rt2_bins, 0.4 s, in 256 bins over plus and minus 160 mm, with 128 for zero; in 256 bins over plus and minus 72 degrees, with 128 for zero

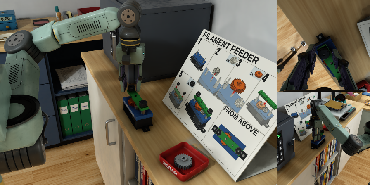R 577 226 959, 0 1 -100, 88 -47 0, 38. Base. Camera 340 -564 1405, 27 82 -50, 95 -32 0

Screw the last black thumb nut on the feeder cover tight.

0 128 128 128 128 128 128 255 128 128 128
